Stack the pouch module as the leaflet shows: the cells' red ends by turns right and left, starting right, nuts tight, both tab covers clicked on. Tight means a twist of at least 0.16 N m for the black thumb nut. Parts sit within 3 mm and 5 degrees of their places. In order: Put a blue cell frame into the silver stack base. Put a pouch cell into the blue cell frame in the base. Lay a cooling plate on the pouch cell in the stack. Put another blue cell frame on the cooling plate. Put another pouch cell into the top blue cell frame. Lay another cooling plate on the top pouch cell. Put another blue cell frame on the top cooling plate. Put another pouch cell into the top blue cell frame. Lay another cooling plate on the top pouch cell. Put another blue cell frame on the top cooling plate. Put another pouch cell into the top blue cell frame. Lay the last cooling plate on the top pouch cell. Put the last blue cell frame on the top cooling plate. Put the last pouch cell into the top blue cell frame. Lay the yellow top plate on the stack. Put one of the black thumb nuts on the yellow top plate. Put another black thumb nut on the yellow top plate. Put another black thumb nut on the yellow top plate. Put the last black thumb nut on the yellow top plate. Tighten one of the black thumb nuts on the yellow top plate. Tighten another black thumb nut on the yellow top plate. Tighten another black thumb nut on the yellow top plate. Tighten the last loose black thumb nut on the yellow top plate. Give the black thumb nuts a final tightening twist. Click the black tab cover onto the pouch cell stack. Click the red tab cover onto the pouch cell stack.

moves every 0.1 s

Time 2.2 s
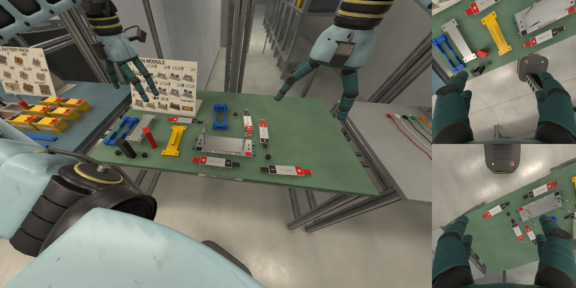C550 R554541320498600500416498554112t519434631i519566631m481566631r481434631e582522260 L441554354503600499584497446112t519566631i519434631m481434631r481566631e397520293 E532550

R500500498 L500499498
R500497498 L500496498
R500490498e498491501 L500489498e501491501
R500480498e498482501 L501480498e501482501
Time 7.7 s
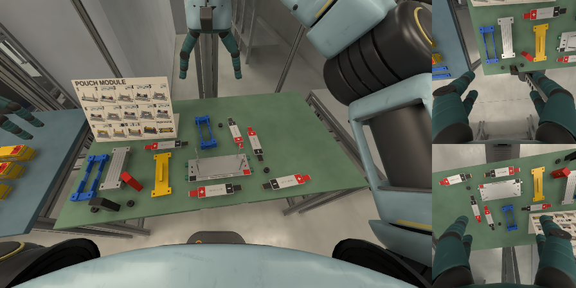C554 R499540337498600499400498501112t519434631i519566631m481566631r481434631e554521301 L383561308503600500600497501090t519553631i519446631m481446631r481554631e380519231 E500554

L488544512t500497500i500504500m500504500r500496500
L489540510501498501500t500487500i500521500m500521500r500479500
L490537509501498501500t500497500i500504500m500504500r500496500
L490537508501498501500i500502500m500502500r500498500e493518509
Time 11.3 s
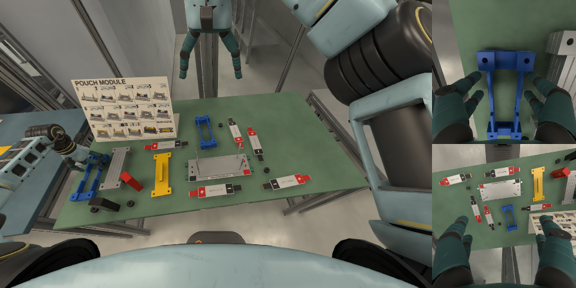C554 R499539337498600499400498501112t519434631i519566631m481566631r481434631e555521301 L360647329502600501599498512072t519544631i519456631m481456631r481544631e381574256 E500554

hold
Lt500496500i500505500m500505500r500495500
hold
Lt500496500
Lt500496500i500505500m500505500r500495500
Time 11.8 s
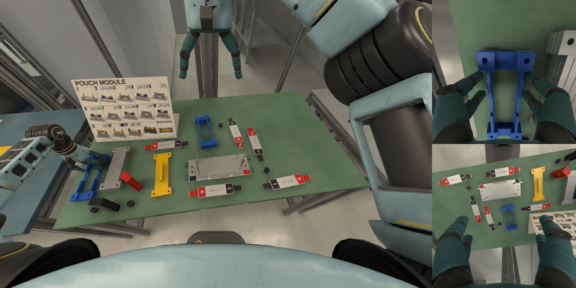C554 R499539337498600499400498501112t519434631i519566631m481566631r481434631e555521301 L360647329502600501599498512064t519541631i519460631m481460631r481540631e381574255 E500554

Lt500496500i500505500m500505500r500495500
Lt500495500i500505500m500505500r500495500
Lt500495500i500505500m500505500r500495500
Lt500499500i500502500m500502500r500498500
Lt500495499i500510499m500509499r500491499
Lt500490498i500518497m500517497r500483497
Lt500486498i500522496m500522496r500478496
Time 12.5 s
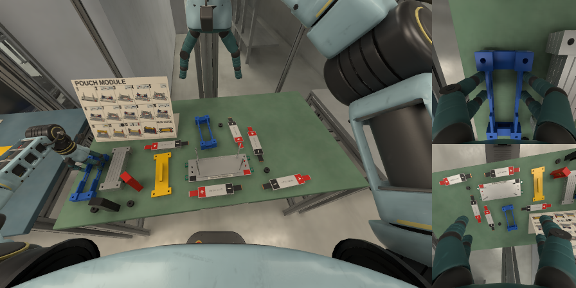C554 R499539337498600499400498501112t519434631i519566631m481566631r481434631e555521301 L360647329502600501599498512054t519535631i519465631m481465631r481535631e381574255 E500554

Lt500487498
hold
hold
L502498498
hold
L502498498
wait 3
R502500500501501500500
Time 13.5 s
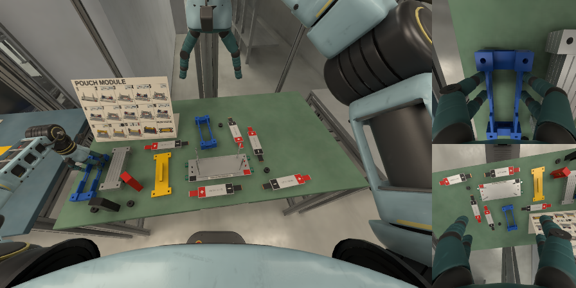C554 R499539337498600499400498501112t519434631i519566631m481566631r481434631e555521301 L360647329502600501599498512054t519535631i519465631m481465631r481535631e380574255 E500554

R501502505504503501500
R500504514509506502500
R500507525516509503500
R499508536523512504500
